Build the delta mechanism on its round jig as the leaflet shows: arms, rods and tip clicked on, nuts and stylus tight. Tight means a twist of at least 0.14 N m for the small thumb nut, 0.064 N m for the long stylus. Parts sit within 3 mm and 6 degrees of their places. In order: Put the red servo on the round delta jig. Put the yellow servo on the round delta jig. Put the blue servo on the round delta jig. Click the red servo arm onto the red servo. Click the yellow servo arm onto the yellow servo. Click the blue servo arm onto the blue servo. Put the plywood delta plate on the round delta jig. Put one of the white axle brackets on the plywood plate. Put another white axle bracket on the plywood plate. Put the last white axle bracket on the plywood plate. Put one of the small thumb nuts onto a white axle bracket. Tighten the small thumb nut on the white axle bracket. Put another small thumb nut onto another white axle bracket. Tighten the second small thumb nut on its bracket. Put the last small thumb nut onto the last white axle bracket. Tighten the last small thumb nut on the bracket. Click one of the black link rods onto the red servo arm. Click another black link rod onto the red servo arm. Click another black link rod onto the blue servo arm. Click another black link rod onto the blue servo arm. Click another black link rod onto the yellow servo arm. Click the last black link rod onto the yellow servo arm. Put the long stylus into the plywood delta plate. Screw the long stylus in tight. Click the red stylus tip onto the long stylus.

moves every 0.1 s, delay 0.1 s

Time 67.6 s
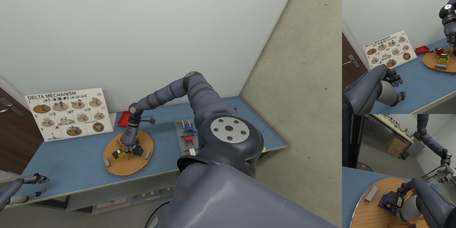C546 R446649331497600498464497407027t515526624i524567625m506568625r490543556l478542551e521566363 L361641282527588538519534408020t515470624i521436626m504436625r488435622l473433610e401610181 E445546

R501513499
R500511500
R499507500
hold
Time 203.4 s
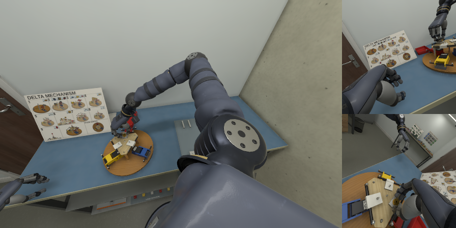C546 R431634343500600501411501455021t515529625i524565625m507565625r490541565l478539559e521548364 L360641282527589538519534408020t515470624i521436626m504436625r488435622l473433610e401610181 E445546

R501501500500459500500
R500500500500454500500
R499499500500450500500r500500501
R499500499500448500500
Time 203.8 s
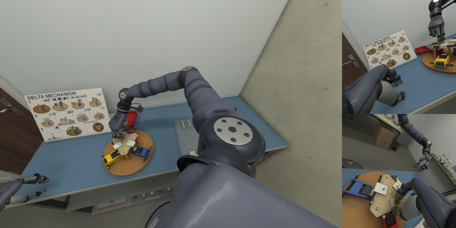C546 R431634343500600501454501411021t515529625i524565625m507565625r490540566l479539560e516561363 L361641282527589538519534408020t515470624i521436626m504436625r488435622l473433610e401610181 E445546

R499500499500447500500
R499500500501447499500e451501485
R499500500501451499500
R499499501501469499500
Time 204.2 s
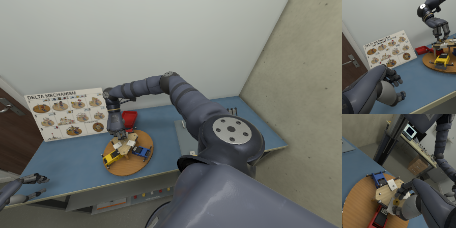C546 R431634342499600500530500405021t515529625i524565625m507565625r490540566l479539560e497564358 L361641282527589538519534408020t515470624i521436626m504436625r488435622l473433610e401610181 E445546

hold
hold
hold
hold
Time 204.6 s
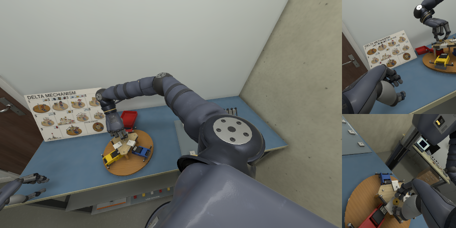C546 R431633343500600500546500411021t515529625i524565625m507565625r490540566l479539560e490564356 L360641282527589538519534408020t515470624i521436626m504436625r488435622l473433610e401610181 E445546

Rt500505500i500496500m500496500
R500501499t500506500i500495500
Ri500495500m500496500
R501501500500503500500t500500499i500499500m500495500
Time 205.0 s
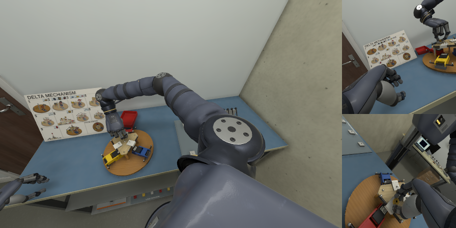C546 R431633343500600500546500411015t515531625i524562626m507561625r490540566l479539560e490564356 L361641282527588538519534408020t515470624i521436626m504436625r488435622l473433610e401610181 E445546

R500501500500521500500t500500499m500498500
R500501500500541500500t501508498i499497499r500500499l500500499e534498513
R501500501500551501500t501515496i499494498m499498498r500500497l500500497
R502500501500553501500t502518495i499492497m499496497
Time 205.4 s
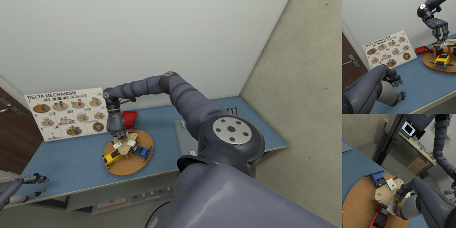C546 R431634343501600501508501400014t514532624i524561626m507560625r490540566l479539559e497564359 L361641282527588538519534408020t515470624i521436626m504436625r488435622l473433610e401610181 E445546

R501499500500553501500m499495497r500500497l501500497e548492511
R500499499500551501500t504515496m500494498r500500497l501501498
R500499499500546501500t505514496i498492498l501501498
R500499499499541501500m500495498r500500497l500500498e525483503
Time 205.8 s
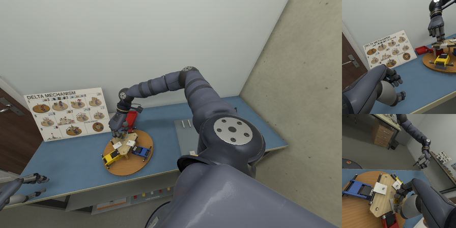C546 R431634343501600501437501423011t513534624i525561625m506559624r490540562l479540556e516561363 L361641282527588538519534408020t515470624i521436626m504436625r488435622l473433610e401610181 E445546

R500499499500537501500t506514496l500500498 Le500499500
R500499499500532501500i498491497r500501497l500500498e510483501
R500500499500528501500
R500501498500527500500m500496498r500501498l500501498e507499500 Le500501500
